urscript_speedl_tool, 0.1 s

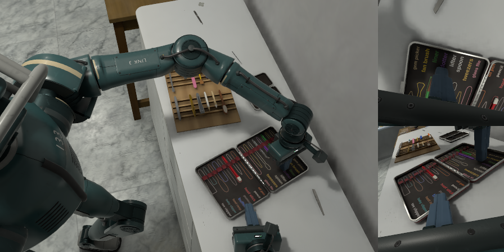R 167 929 321, -4 39 92, 100 -1 5, 0. L 280 934 452, 7 99 -11, -85 0 -53, 0. Base. Camera 1747, 1 85 53, 100 -1 0

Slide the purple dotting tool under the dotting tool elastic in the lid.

speedl(in_tool([0.000, 0.000, 0.000, 0.00, 0.00, 0.00]), a=5) # right
rq_move(254) # right
speedl(in_tool([0.014, 0.000, 0.026, 0.00, 0.00, 0.00]), a=5) # left
rq_move(254) # left
set_base([0.000, 0.000, 0.00])
